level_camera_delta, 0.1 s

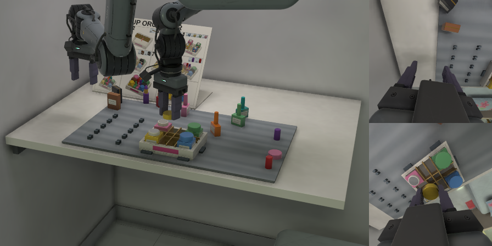R -25 651 1559, 0 100 0, 73 0 -68, 40. L -313 624 1773, 0 100 0, 87 0 -49, 66. Base. Camera 767, 1 40 92, 100 -3 0

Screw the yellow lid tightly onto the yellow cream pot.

R475503487500481501492 L500500500 B500500500
